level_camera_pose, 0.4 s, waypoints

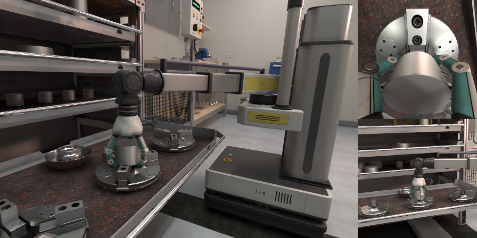R -152 273 616, -1 100 -1, 8 -1 -100, 71, tips 0 -45 146, 37 22 146, -37 22 146. Camera 328, 1 21 98, 100 -3 0
R462568404499600499508499400071t500500500i500500500m500500500

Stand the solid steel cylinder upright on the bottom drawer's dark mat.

R462562404499600499508499400052t500534488i458475477m542475477
